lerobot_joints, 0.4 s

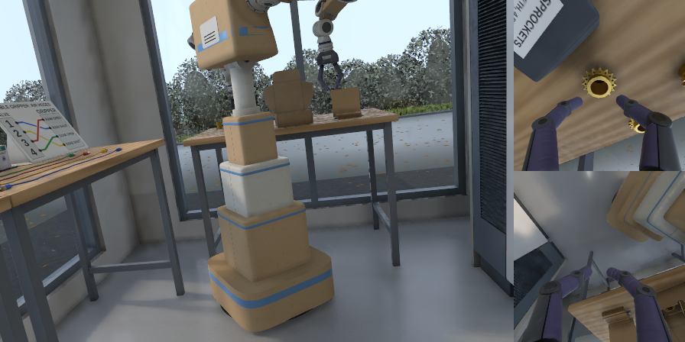R joints 77 56 -97 136 -77 -25 52, 269 -289 995, 13 6 -99, -43 90 0, 21, tips 0 -19 146, 0 19 147. L joints 72 89 -122 110 -31 -20 29, 226 523 906, 19 5 -98, -31 95 -1, 51, tips 0 34 146, 0 -33 146. Torso joints 663. Base. Camera -782 -1536 1004, 45 87 -20, 87 -48 -13
{"right_j1.pos": 76.7, "right_j2.pos": 55.9, "right_j3.pos": -97.3, "right_j4.pos": 135.6, "right_j5.pos": -76.8, "right_j6.pos": -24.8, "right_j7.pos": 51.5, "right_grip.pos": 17, "right_thumb_x.pos": 0.0, "right_thumb_y.pos": -19.1, "right_thumb_z.pos": 146.0, "right_index_x.pos": 0.0, "right_index_y.pos": 18.7, "right_index_z.pos": 146.7, "left_j1.pos": 72.4, "left_j2.pos": 89.4, "left_j3.pos": -121.7, "left_j4.pos": 109.6, "left_j5.pos": -31.4, "left_j6.pos": -20.4, "left_j7.pos": 28.6, "left_grip.pos": 40, "left_thumb_x.pos": 0.0, "left_thumb_y.pos": 33.8, "left_thumb_z.pos": 145.8, "left_index_x.pos": 0.0, "left_index_y.pos": -33.5, "left_index_z.pos": 146.5, "t1.pos": 662.5, "forward.pos": 0.0, "left.pos": 0.0, "turn_left.pos": 0.0}

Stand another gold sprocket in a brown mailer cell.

{"right_j1.pos": 76.7, "right_j2.pos": 55.8, "right_j3.pos": -97.3, "right_j4.pos": 135.7, "right_j5.pos": -76.8, "right_j6.pos": -24.9, "right_j7.pos": 51.6, "right_grip.pos": 17, "right_thumb_x.pos": 0.0, "right_thumb_y.pos": -19.1, "right_thumb_z.pos": 146.0, "right_index_x.pos": 0.0, "right_index_y.pos": 19.0, "right_index_z.pos": 146.8, "left_j1.pos": 71.9, "left_j2.pos": 89.2, "left_j3.pos": -122.0, "left_j4.pos": 109.7, "left_j5.pos": -30.5, "left_j6.pos": -21.0, "left_j7.pos": 28.8, "left_grip.pos": 40, "left_thumb_x.pos": 0.0, "left_thumb_y.pos": 33.5, "left_thumb_z.pos": 145.9, "left_index_x.pos": 0.0, "left_index_y.pos": -33.8, "left_index_z.pos": 146.5, "t1.pos": 662.6, "forward.pos": 0.0, "left.pos": 0.0, "turn_left.pos": 0.0}
